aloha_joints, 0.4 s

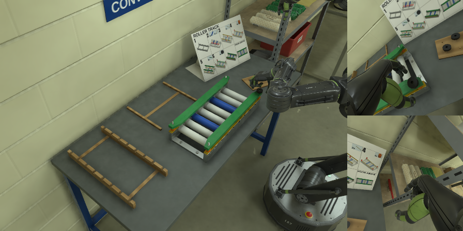R joints 110 42 -90 90 -112 101 -98, 563 -264 353, 0 0 -100, 77 -64 0, 34, tips 15 13 124, 15 81 126, 6 44 74, -10 40 66, -21 39 60. L joints 86 53 -96 131 45 -79 85, 431 165 146, 0 0 -100, -100 -1 0, 64, tips 15 -7 125, 24 -87 125, 7 -86 126, -10 -40 66, -22 -39 60. Torso joints 473. Base. Camera 4 1422 1156, 45 -56 -70, -78 -63 0
[1.495, 0.923, -1.678, 2.283, 0.783, -1.379, 1.480, 0.67, 0.015, -0.007, 0.125, 0.024, -0.087, 0.125, 0.007, -0.086, 0.126, -0.010, -0.040, 0.066, -0.022, -0.039, 0.060, 1.921, 0.730, -1.567, 1.579, -1.963, 1.759, -1.707, 0.36, 0.015, 0.013, 0.124, 0.015, 0.081, 0.126, 0.006, 0.044, 0.074, -0.010, 0.040, 0.066, -0.021, 0.039, 0.060, 0.473, 0.000, 0.000, 0.000]

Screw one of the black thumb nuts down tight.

[1.440, 0.695, -1.662, 2.182, 0.798, -1.760, 1.981, 0.66, 0.015, -0.007, 0.125, 0.024, -0.087, 0.125, 0.007, -0.086, 0.126, -0.010, -0.041, 0.065, -0.021, -0.039, 0.059, 1.924, 0.730, -1.566, 1.582, -1.961, 1.763, -1.706, 0.36, 0.015, 0.013, 0.124, 0.015, 0.080, 0.126, 0.006, 0.044, 0.074, -0.010, 0.040, 0.065, -0.021, 0.039, 0.060, 0.472, 0.000, 0.000, 0.000]
